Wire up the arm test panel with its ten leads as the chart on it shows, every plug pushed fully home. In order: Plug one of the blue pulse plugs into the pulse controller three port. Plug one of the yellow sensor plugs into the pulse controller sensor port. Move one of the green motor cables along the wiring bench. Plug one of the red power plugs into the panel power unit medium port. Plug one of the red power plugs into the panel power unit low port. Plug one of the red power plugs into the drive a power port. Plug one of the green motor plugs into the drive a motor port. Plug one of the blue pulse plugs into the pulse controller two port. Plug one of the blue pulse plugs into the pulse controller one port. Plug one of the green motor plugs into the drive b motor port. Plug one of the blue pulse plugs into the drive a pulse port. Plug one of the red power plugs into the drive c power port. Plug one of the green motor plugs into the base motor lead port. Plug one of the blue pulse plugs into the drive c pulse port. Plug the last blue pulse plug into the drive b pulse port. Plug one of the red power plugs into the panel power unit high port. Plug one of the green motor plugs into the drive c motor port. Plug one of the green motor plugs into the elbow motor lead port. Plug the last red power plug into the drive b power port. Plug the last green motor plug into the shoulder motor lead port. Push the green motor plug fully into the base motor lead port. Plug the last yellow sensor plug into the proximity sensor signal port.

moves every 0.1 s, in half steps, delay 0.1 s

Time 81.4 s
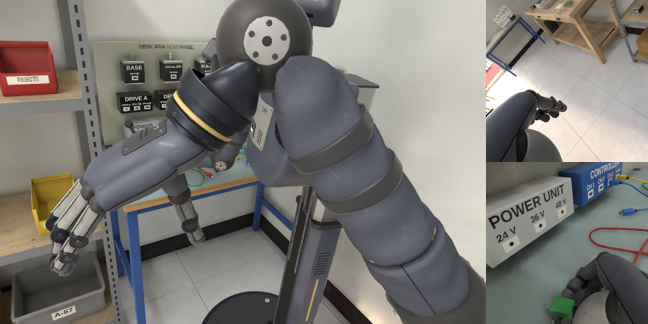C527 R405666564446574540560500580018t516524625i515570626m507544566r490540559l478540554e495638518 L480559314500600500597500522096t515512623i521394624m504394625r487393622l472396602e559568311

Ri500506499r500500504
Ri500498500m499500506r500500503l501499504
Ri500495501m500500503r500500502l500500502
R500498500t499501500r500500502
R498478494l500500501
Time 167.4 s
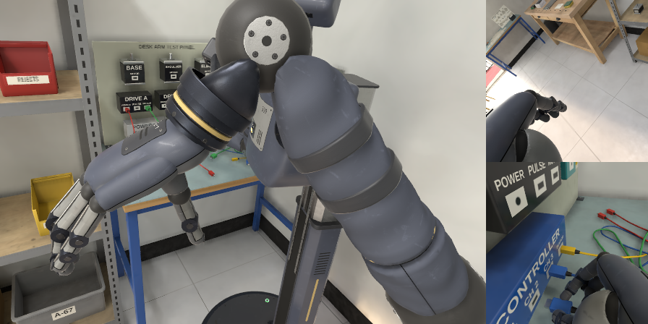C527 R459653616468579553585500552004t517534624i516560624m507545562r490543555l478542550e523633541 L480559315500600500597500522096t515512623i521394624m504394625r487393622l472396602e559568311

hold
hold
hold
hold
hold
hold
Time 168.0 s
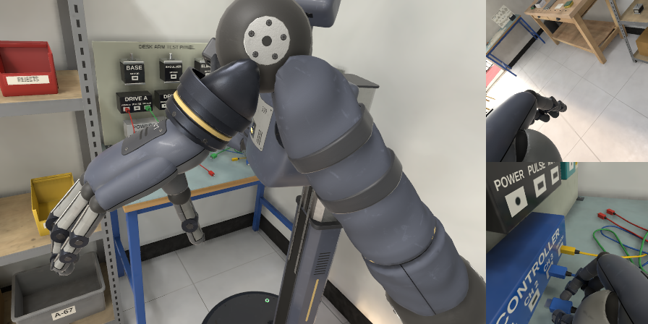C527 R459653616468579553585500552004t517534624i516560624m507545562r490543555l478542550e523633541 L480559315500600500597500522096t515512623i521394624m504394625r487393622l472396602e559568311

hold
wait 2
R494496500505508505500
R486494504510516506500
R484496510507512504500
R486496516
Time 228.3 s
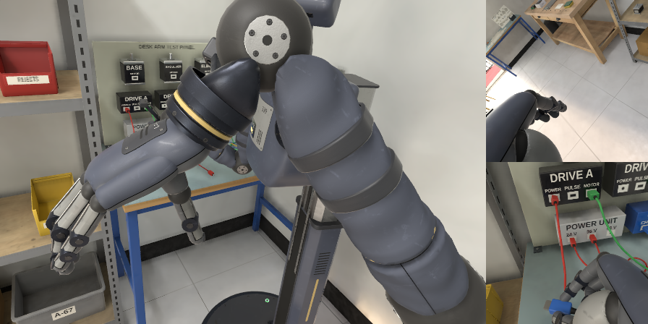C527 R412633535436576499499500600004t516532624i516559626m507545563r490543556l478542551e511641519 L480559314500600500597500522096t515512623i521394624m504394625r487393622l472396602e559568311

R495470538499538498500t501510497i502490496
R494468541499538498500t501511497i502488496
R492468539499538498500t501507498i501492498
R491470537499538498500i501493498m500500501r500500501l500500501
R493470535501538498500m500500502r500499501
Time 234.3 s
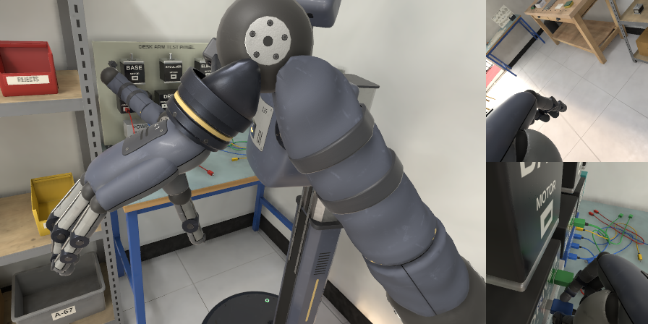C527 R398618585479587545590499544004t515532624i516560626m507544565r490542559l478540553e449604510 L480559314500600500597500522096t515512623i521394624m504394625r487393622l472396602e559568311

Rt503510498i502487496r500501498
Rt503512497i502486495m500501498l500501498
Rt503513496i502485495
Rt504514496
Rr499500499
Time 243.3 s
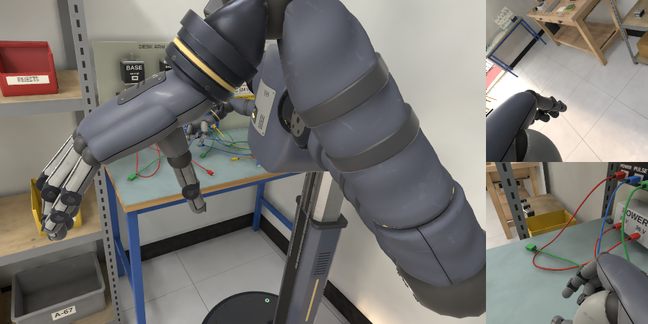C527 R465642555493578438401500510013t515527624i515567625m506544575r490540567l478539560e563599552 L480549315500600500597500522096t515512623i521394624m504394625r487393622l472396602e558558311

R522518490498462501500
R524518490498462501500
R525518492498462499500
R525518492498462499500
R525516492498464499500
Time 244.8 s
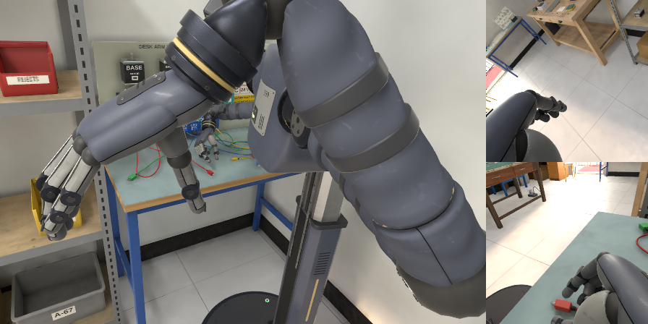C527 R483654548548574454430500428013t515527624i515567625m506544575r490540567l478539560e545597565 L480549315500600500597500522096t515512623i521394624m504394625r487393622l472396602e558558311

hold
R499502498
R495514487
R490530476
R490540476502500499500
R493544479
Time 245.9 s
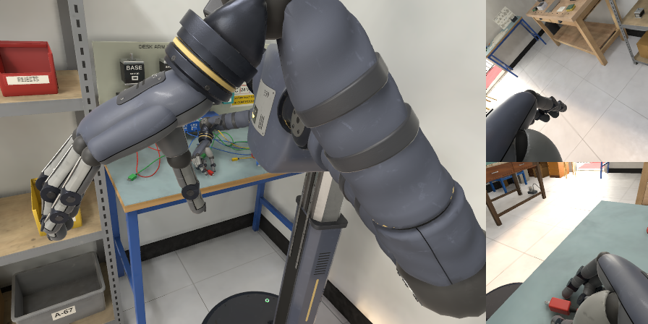C527 R481666542548574454430501428013t516526624i515566625m506544575r490540567l478539560e541603562 L480549315500600500597500522096t515512623i521394624m504394625r487393622l472396602e558558311

hold
R500502500t500504500i500497500
Rt500505500i500496500
Rt499505500
Rt499505500i500495500
R502502501t499505500i500495500
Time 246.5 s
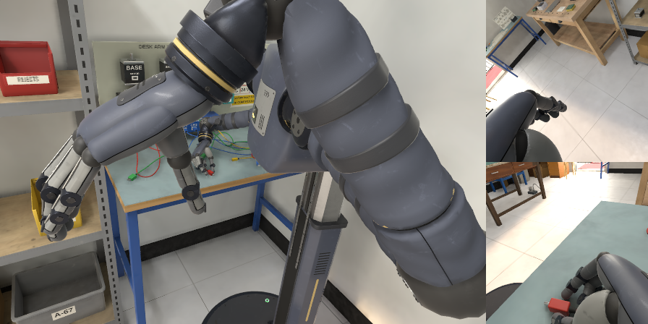C527 R481666542548574454430501428008t516531625i516564625m506544575r490540567l478539560e541603562 L480549314500600500597500522096t515512623i521394624m504394625r487393622l472396602e558558311

Rt499505500i500495500
Rt499505500i500494500
Rt499502500
Rt500506498i501494498m500500499r500500499l501500499
Rt500510496i502490496m500500497r500500497l501500497
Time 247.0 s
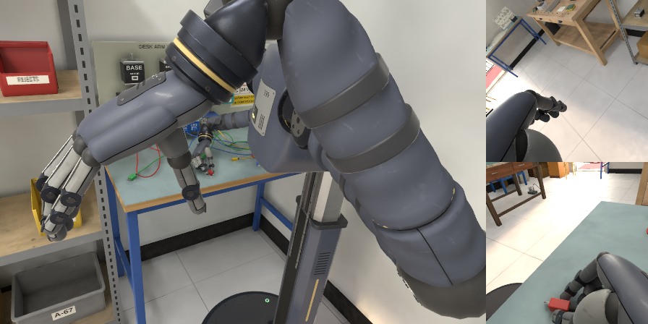C527 R481666542548574454430501428003t516534625i515560627m506544575r490540567l478539560e541603562 L480549314500600500597500522096t515512623i521394624m504394625r487393622l472396602e558558311

Rt500514495i502486495
Ri502487495m500500497r500500497l501500497
Rt500514495i502486495m500500497r500500497l501500497
R500498500m500500497r500500497e502492506
R502474501500506500500m500500497r500500497l500500498
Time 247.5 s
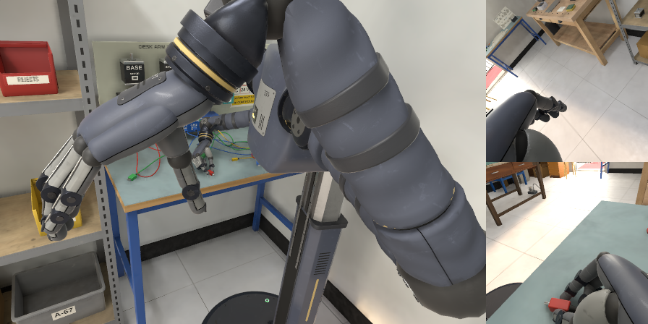C527 R481666542549574454430501428001t516535624i516559625m507544570r490540562l479539556e541602562 L480549314500600500597500522096t515512623i521394624m504394625r487393622l472396602e558558311

R503448503500514500500t501512496i502489496m500500497r500500497l500500498
R504436509500526500500t500508498i501493498m500500497l500501498
R504440515500534500500t500507498i501494498m500500497r500501498
R502456522500536500500i501493498
R498472525500536500500t501509498i502491498r500502499l500501500
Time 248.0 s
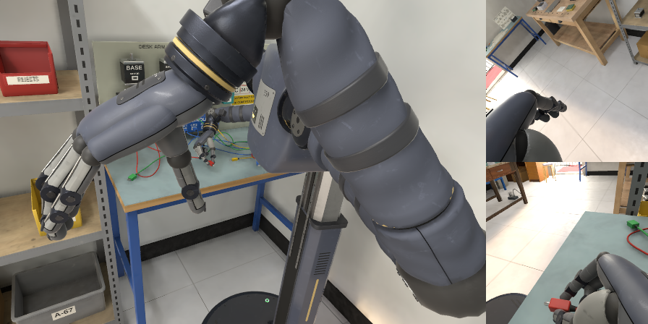C527 R481653545538575446417501444002t515535624i516559626m507544566r490540559l479540553e554597560 L480549314500600500597500522096t515512623i521394624m504394625r487393622l472396602e558558311

R495482528500538500500t501508498i501492498m500501499l500501499
R495484528500538500500t501507498i501493498l500501500
R498484525500538500500m500500501r499501500
R498484523501538502500e532520457
R498484525501538502500e529524453
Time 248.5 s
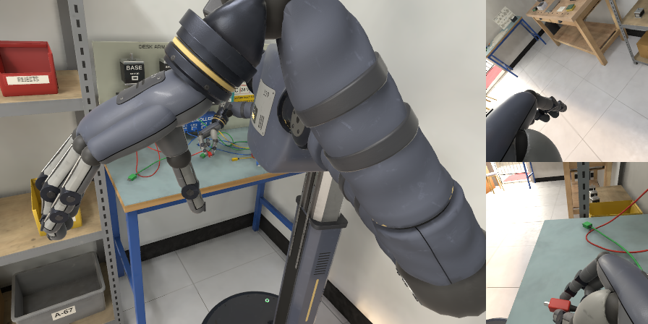C527 R479647552517575436403501476002t515535624i516560626m507545565r490542558l479541553e563598553 L480549315500600500597500522096t515512623i521394624m504394625r487393622l472396602e558558311

R498484525502538499500e529512461
R499484527502538499500e527508462
R498486525500538500500e518522452
R500486525500538500500e517522452
R500484525500538500500
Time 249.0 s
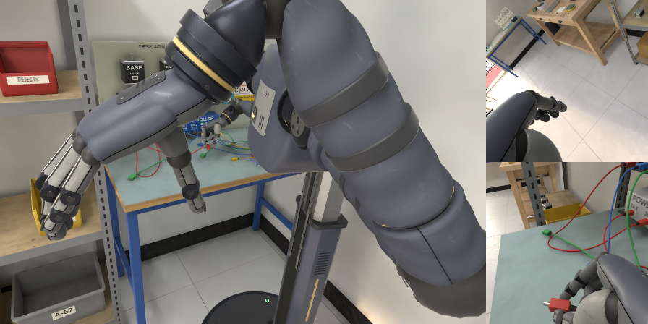C527 R478643558493576435401501512002t515535624i516560626m507544566r490542558l479541553e569603541 L480549315500600500597500522096t515512623i521394624m504394625r487393622l472396602e558558311

R501482527502538499500
R501482527502538499500
R500484525500538500500
R500484523500538500500
R499482521502538499500
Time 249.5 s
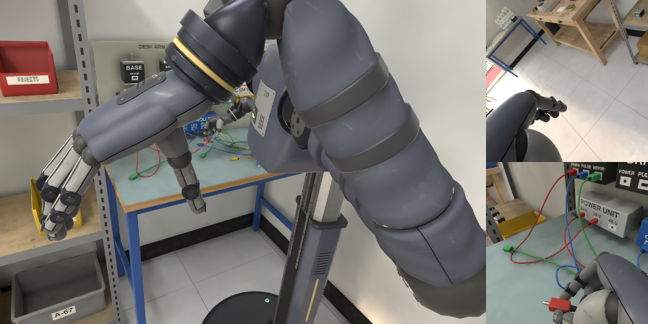C527 R477639566471576442412501547002t515535624i516560626m507544566r490542558l479541553e575603532 L480549315500600500597500522096t515512623i521394624m504394625r487393622l472396602e558558311

R498482523502538499500
R496484524502538499500
R495484522500538500500
R495482522500538500500
R495482522502538499500
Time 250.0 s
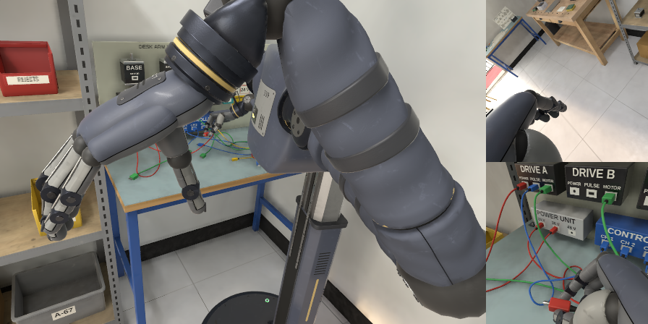C527 R476634572453577457433501575002t515535624i516560626m507544566r490542558l479541553e578604525 L480549315500600500597500522096t515512623i521394624m504394625r487393622l472396602e558558311

R498482523502538499500
R498482523500538500500
R496484524500538500500e482524478
R496484524502538499500e475530482
R496482524502538499500e466538480
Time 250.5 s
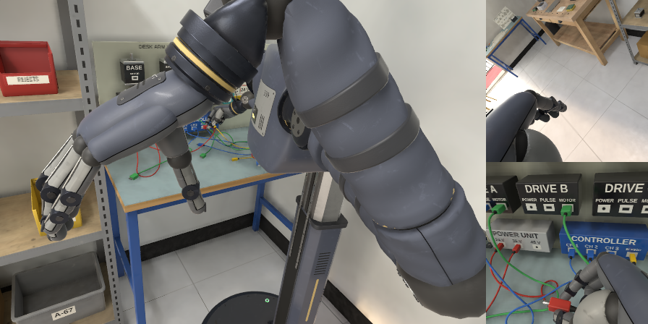C527 R474629580441577476464501593002t515535624i516560626m507544566r490542558l479541553e574610519 L480549314500600500597500522096t515512623i521394624m504394625r487393622l472396602e558558311

R495482522500538500500
R495482520499538498500i501492497r500500501
R494482518499538498500i501493498
R495482520501538498500t501508498i501492497r501500500
R495484522502538499500t501509497i501490497m500500499r500500499
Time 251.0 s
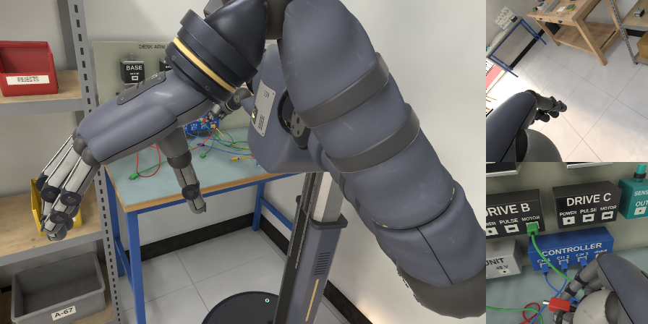C527 R473624586437577499499501600002t515535624i516560626m507544566r490542559l479541553e560621515 L480549314500600500597500522096t515512623i521394624m504394625r487393622l472396602e558558311

R493482522500538500500t502511497i502489496m500500498r500501498l500501499
R493482522499538498500t502512496i502488496
R493484522499538498500t502513496i502487495m500501498r500501498
R493486520499538498500t501514496i502486496l500500499
R493486522499538498500
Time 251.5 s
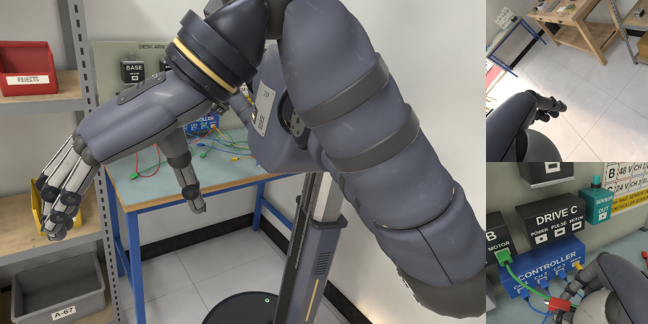C527 R472620593441578521534501594002t516535624i516559625m507545564r490543557l478542552e542629517 L480549315500600500597500522096t515512623i521394624m504394625r487393622l472396602e558558311

R494482524501538498500
R494482524501538498500i502486495e435506527
R492484525499538498500t501511496i502488495e435500529
R488490532500538500500t501510497i502489496e432498532
R484496543500538500500t501506498i501493498e420498525
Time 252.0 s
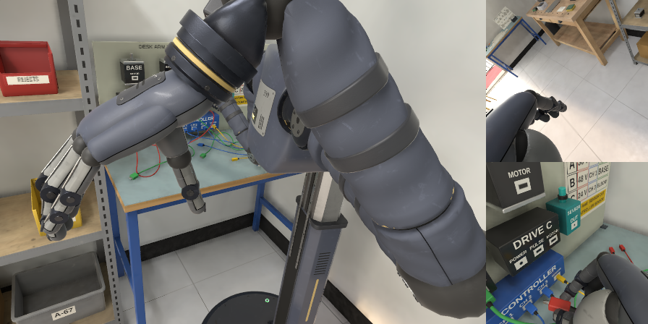C527 R470615600453578540565500576002t516535624i516559626m507545563r490543556l478542551e523630524 L480549315500600500597500522096t515512623i521394624m504394625r487393622l472396602e558558311

R480506559499536498500m500499501r500499501l501500501
R476512566499532498500t501507498m500499502
R478514557500524500500l501499501
R482512544500516500500t500508498i501491497r500500501
R489510528500510500500t500506498i501493497
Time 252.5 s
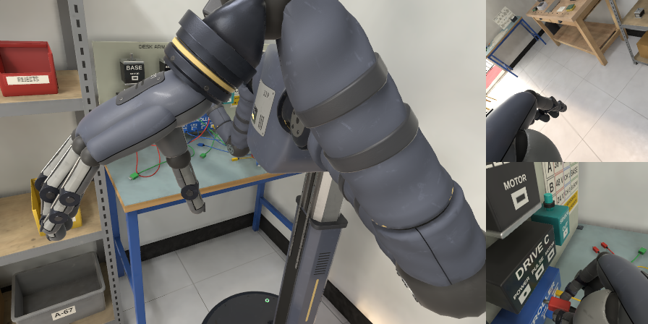C527 R465618616466579552584500555002t516535624i516560626m507544565r490542557l479541552e506627531 L480549315500600500597500522096t515512623i521394624m504394625r487393622l472396602e558558311

R493506514500506500500l500500501
R496502509t500507498i501493498
R496500509502502499500m500500501
R498500507
hold
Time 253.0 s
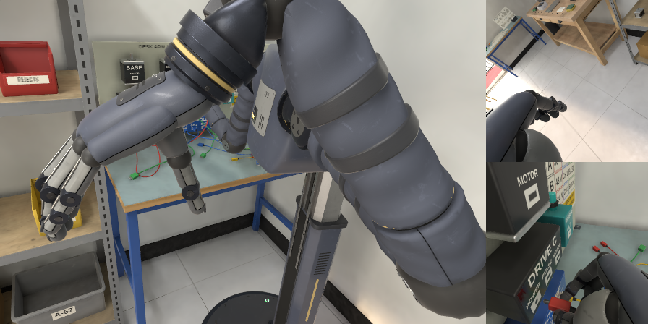C527 R464619620469578554586499551002t516535624i516560626m507544565r490542558l478541553e504626533 L480549314500600500597500522096t515512623i521394624m504394625r487393622l472396602e558558311

R500500500
hold
R500500500498500501500
R496502501493504498500
R493502504490510494500
R491502504488512493500
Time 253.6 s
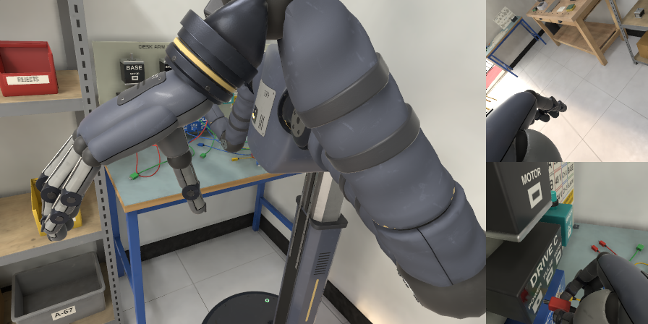C527 R463619620472581552588500548002t516535624i516560626m507544566r490542558l478541553e501625534 L480549314500600500597500522096t515512623i521394624m504394625r487393622l472396602e558558311

R491500504488510495500e462484512
R493500504491506496500e466488503
R495498505e476494496
R494498508
R494500508
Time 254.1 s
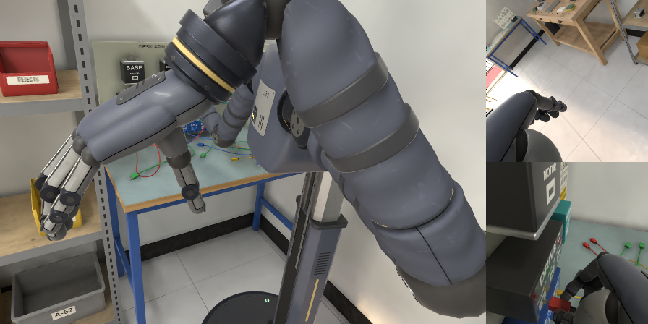C527 R461619621477585547590500543002t515535624i516560626m507544566r490542558l478541553e494622535 L480549314500600500597500522096t515512623i521394624m504394625r487393622l472396602e558558311

R496500507
Ri501491497r500500501
Rt501508498i502490497m500500499r499500500
Rt502509498i502489497r499500499l500500499
R497502503t502514496i503485495
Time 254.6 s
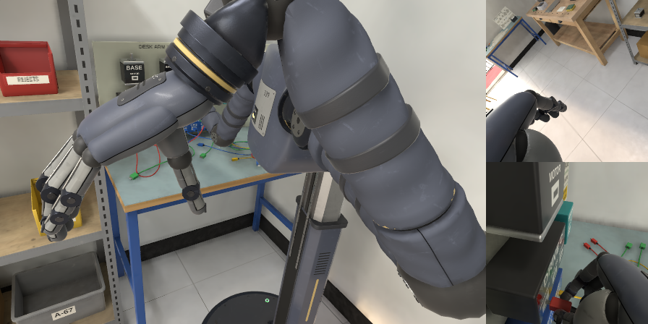C527 R461619622477585548590500543001t515535624i516560626m507544565r490542558l478541553e493622536 L480549314500600500597500522096t515512623i521394624m504394625r487393622l472396602e558558311

R495502505500504500500t504525489i505474488
R492502510500508500500t506537480i508462478
R489502513501508502500t506539479i508460476m500500499
R489502513502506501500t507538479r500501499l500501499
R489502515t508537480m500501498
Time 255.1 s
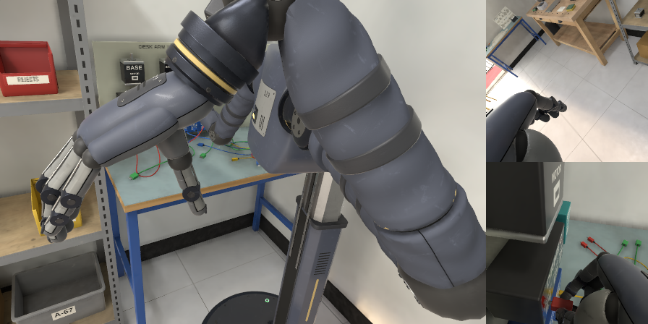C527 R460619623480585549593500538000t512538623i516560626m507544564r489542557l478541552e491620537 L480549314500600500597500522096t515512623i521394624m504394625r487393622l472396602e558558311

R488504518500500500500t509536480r500501499
R488506516i509459475
R488504511500500500500
R488504511
R491504513t511535481
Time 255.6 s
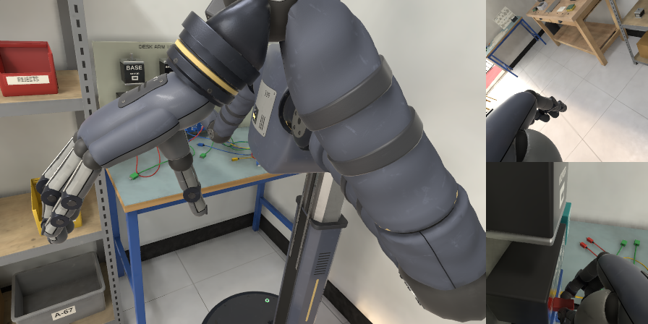C527 R459619624481585549593500536000t511540623i515561626m507545563r490543556l478542551e489619538 L481549314500600500597500522096t515512623i521394624m504394625r487393622l472396602e558558311

hold
hold
R497504503t506518493i504477491
R501504496t499500500i500499500e497508482
R501504496t499499500i500502500
R502500493500498500500t499498499i500503500
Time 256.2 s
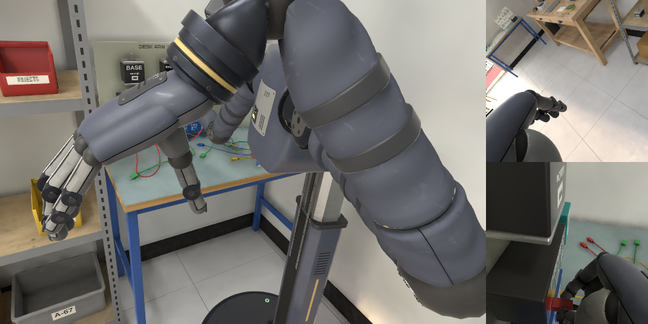C527 R460619624480585549593500537002t512537624i515563626m507545563r490543556l478542551e489620536 L480549315500600500597500522096t515512623i521394624m504394625r487393622l472396602e559558311

R513486478500490500500t499497499i500503499
R525470460500482500500t501491500i500506499m500500502r500499502l500499501
R533466446500472500500t502487501i500510499m500498506r500498505l501498505
R538470440501466502500t503489501i500506500m499500506r500499504l501499503
R536484441501464502500i500502500m499500506r501497504l501499505e561530465
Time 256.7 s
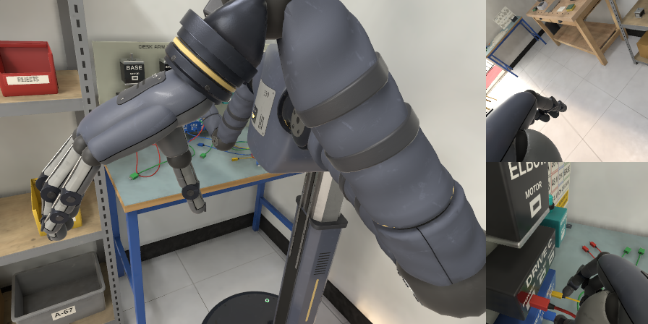C527 R466613612471585545584500555018t513525624i515572625m507544568r490541560l478540555e497625530 L480549314500600500597500522096t515512623i521394624m504394625r487393622l472396602e559558311

R532496448502464501500t502498501m499500506r500498504l501499504e567528464
R526504458502462501500m500499504
R522506465501462502500m500499503r500500502l500499502
R516506473501464502500r500500502l500500501
R510508481502464501500r500501502l500500501
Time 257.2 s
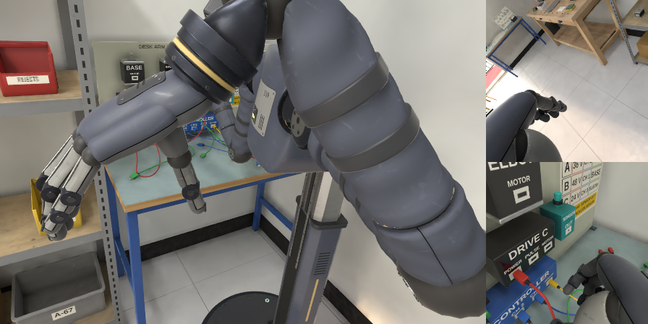C527 R472613601456583533560500580019t515523625i515572625m506543574r490539565l479539559e514631521 L480549314500600500597500522096t515512623i521394624m504394625r487393622l472396602e558558311

R507510488502462501500e556504485
R506510492501462502500e557500489
R506508492501464504500e552498493
R506508490501464504500
R504510491501462502500
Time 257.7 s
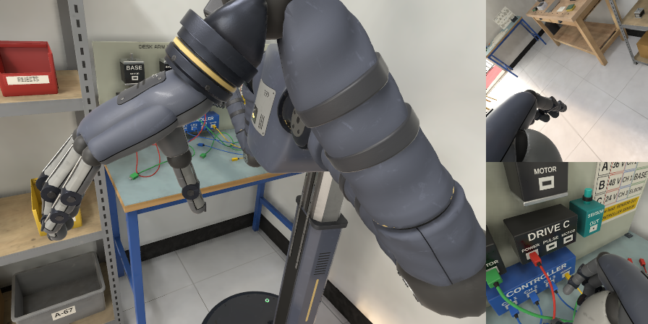C527 R473615597445582517529500596019t515523625i515572625m506543574r490540566l478539559e528631518 L480549315500600500597500522096t515512623i521394624m504394625r487393622l472396602e558558311

R502508491501462502500
R502510493499462504500
R504510493499462504500
R504510493499464504500
R502510491499464504500
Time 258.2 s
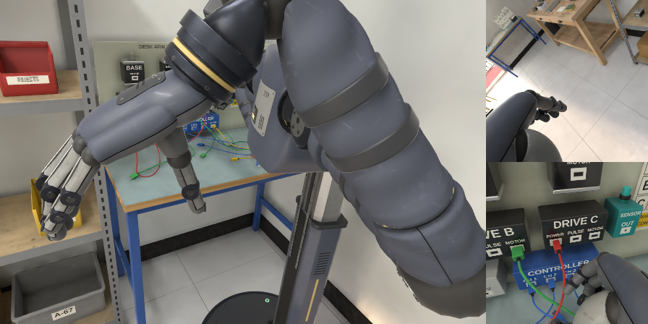C527 R474618594441580496494500600019t515523625i515572625m506543574r490540566l478539559e540629519 L480549315500600500597500522096t515512623i521394624m504394625r487393622l472396602e558558311

R502510491501462502500
R502510493501462502500
R502510493499462502500
R502508493499464504500
R502508493499464504500
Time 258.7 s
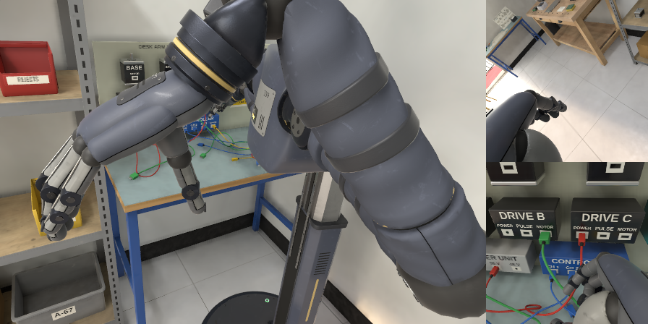C527 R475620591444579475460500592019t515523625i515572625m506543574r490540566l478539559e549625523 L480549315500600500597500522096t515512623i521394624m504394625r487393622l472396602e558558311

R500508492499462502500
R500510492499462502500
R500508492499462502500
R500508492496464501500
R500510494496464501500
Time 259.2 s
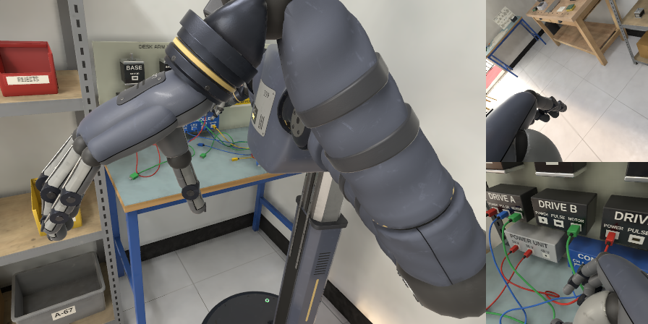C527 R475623588454577456431500572019t515523625i515572625m506543574r490540566l478539559e552620532 L480549315500600500597500522096t515512623i521394624m504394625r487393622l472396602e558558311

R502520491499462502500
R501532489499462502500
R499560488498466501500
R498588486498468501500
R502600485498472501500
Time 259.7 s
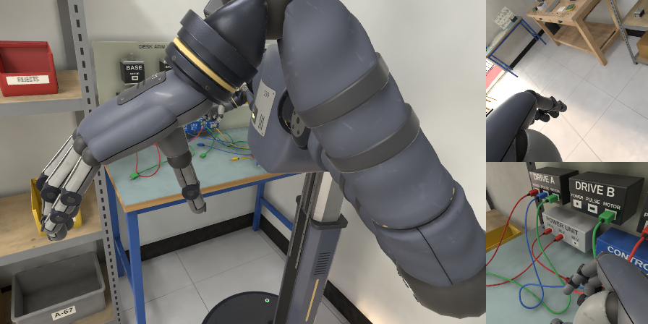C527 R476636585471576441411500545019t515523625i515572625m506543574r490540566l478539559e550619537 L480549315500600500597500522096t515512623i521394624m504394625r487393622l472396602e558558311

R508596483498476501500
R507582486498482501500
R502562491500488500500
R501532498
R500510500500498500500
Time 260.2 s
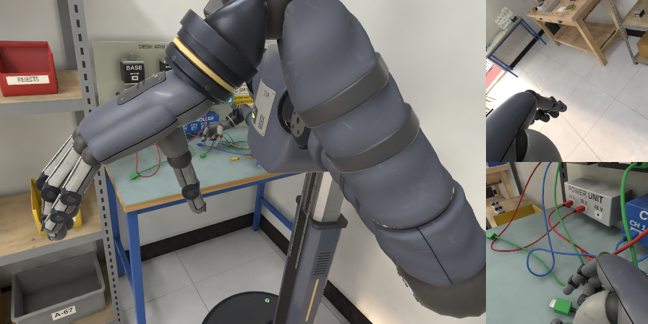C527 R477655582479575437405500531019t515523625i515572625m506543574r490540566l478539559e547620537 L480549315500600500597500522096t515512623i521394624m504394625r487393622l472396602e558558311

hold
hold
R487514497502504499500e487510489
R474532494502508499500
R469540493500508500500
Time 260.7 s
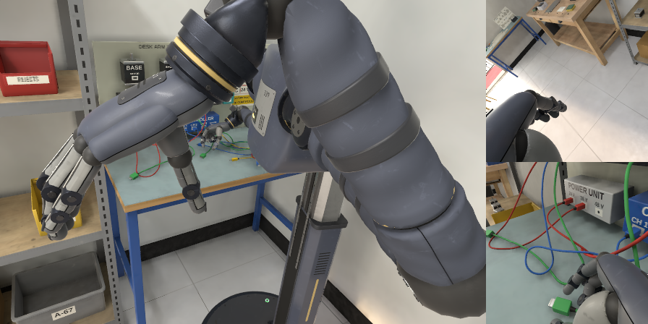C527 R474658581478575438406500533019t515523625i515572625m506543574r490540566l478539559e544622535 L480549315500600500597500522096t515512623i521394624m504394625r487393622l472396602e558558311

R476542496500506500500
R487536497
R496526499
R499512502
hold
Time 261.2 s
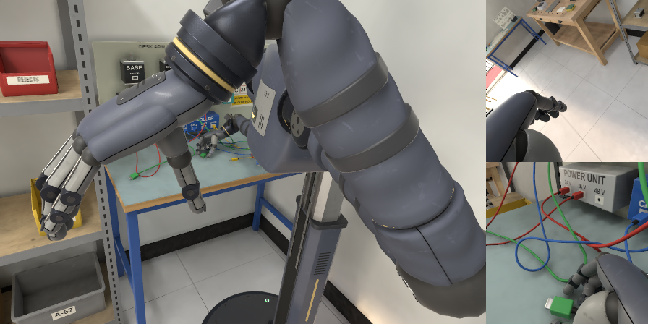C527 R471666581476575438407500536019t516523625i515572625m506543574r490540566l478539559e541623534 L480549315500600500597500522096t515512623i521394624m504394625r487393622l472396602e558558311

R500502500t499499500
hold
Rt499505500i500497500
Ri499496500
Rt499506500
Rt499506499i500496500
Rt499506499i500495500
